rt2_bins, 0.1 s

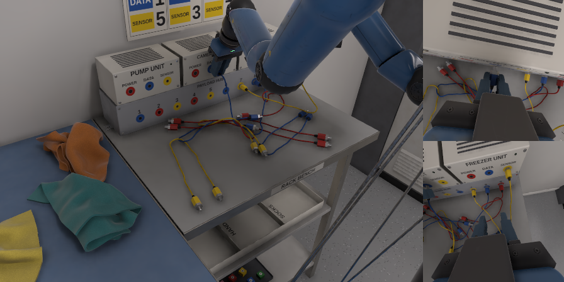R 543 -224 215, 53 0 -85, 0 -100 0, 32. L 667 -10 149, 42 0 -91, -1 -100 0, 18. Base. Camera -162 613 629, 65 -48 -59, -58 -82 2

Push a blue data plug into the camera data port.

0 128 128 128 128 128 128 168 131 128 128 128 128 128 255 128 128 128
